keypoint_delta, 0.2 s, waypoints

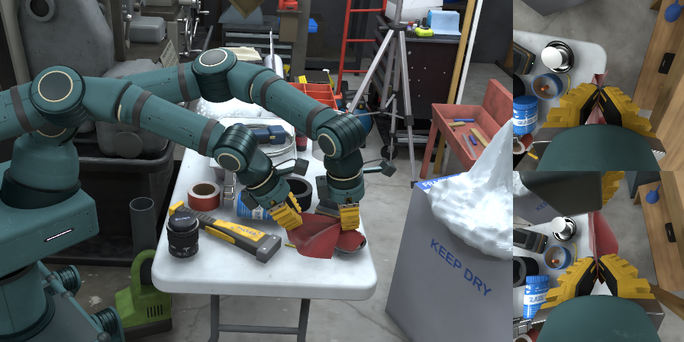R 99 603 849, 60 80 5, -1 7 -100, 0. L 212 602 849, 21 97 6, -1 7 -100, 0. Camera 772, 2 51 86, 100 -4 0

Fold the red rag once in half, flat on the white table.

R500500500500500496500500505 L500500500500500505500500496
